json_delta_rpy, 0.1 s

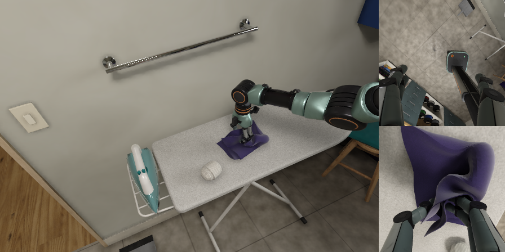R 487 -514 922, 2 -1 -100, -84 55 -2, 13, tips 0 -17 145, 12 13 146, -12 14 147. L 315 326 1340, 0 0 -100, 0 -100 0, 126, tips 0 75 145, 12 -74 147, -12 -74 147. Camera 352 158 1635, 36 -64 -68, -92 -39 -11

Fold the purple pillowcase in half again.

{"right": {"grip": 0.27}}
